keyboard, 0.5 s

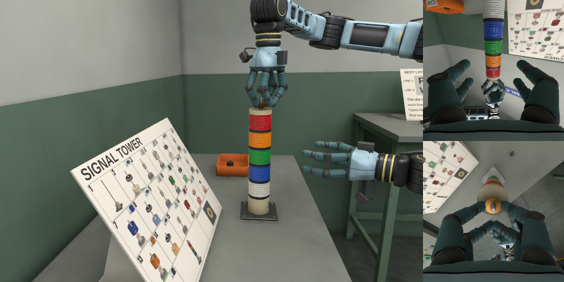R 137 98 747, 0 100 0, 77 0 64, 20, tips 19 -18 129, 19 18 130, -19 4 125, -19 -5 125. L 240 219 676, -81 0 58, -58 0 -81, 76, tips 19 46 131, 19 -46 131, -19 -46 131, -19 46 131. Base. Camera 407, 0 25 97, 100 2 0

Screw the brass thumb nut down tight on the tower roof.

R> a17 s3 e56 x15 thumb 0 -8 7 index 0 9 12 middle 0 9 9 ring 0 -9 10
